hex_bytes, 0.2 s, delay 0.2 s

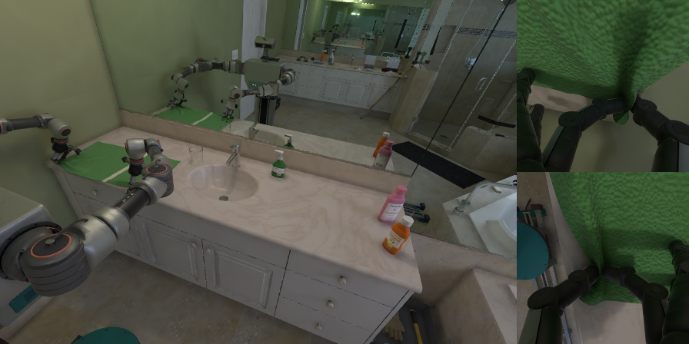R -557 777 946, -16 98 7, 35 -1 94, 1, tips 0 -12 143, 23 78 145, 0 6 142, -23 87 141. L -1062 776 1130, -39 91 14, -17 8 -98, 0, tips 0 35 144, 23 -79 144, 0 17 135, -23 -77 145. Base. Camera 795, 4 57 82, 100 -7 0

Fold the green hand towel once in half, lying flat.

800800800800800800FFF800800800800800800800800800800800800800800800800800800FFF800800800800800800800800800800800800800800800
